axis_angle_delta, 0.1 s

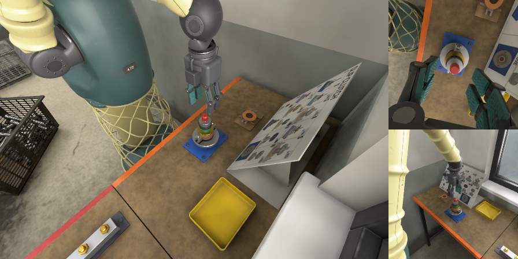R 596 26 212, -1 0 -100, 100 3 -1, 60. Base. Camera 874 -261 588, -47 40 -79, 71 70 -7

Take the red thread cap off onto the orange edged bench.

position: 0.2 -0.4 -0.1; rotation: -0.19 -0.28 -0.94 1.5
base: 0.0 0.0 0.0
